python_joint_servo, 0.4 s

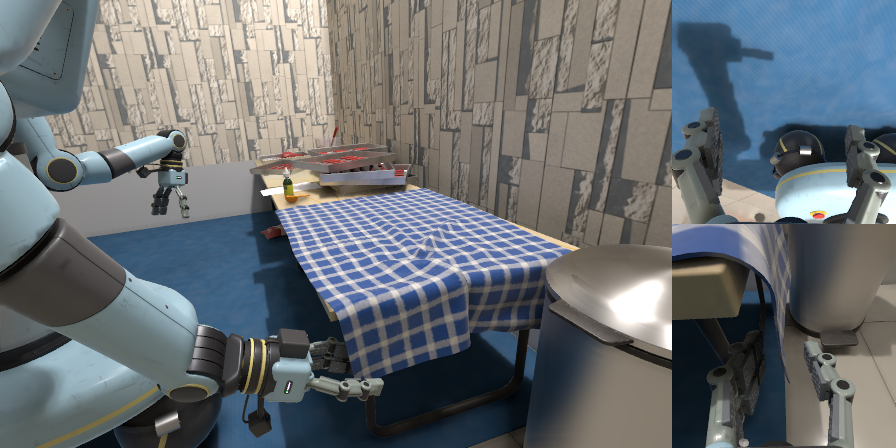R joints -25 20 79 -102 -47 155, 185 -539 230, 65 -66 -37, -71 -70 0, 40. L joints 33 0 93 0 -115 0, 465 242 303, -24 0 -97, 0 -100 0, 104. Torso joints 35. Camera -158 -704 582, 82 47 -32, 48 -88 -7
right.servo_j([-0.429, 0.347, 1.387, -1.778, -0.813, 2.701])
right.gripper.move(0.040)
left.servo_j([0.572, 0.002, 1.630, 0.004, -2.003, 0.001])
left.gripper.move(0.104)
torso.move(0.035)

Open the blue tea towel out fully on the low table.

right.servo_j([-0.429, 0.348, 1.390, -1.774, -0.811, 2.696])
right.gripper.move(0.000)
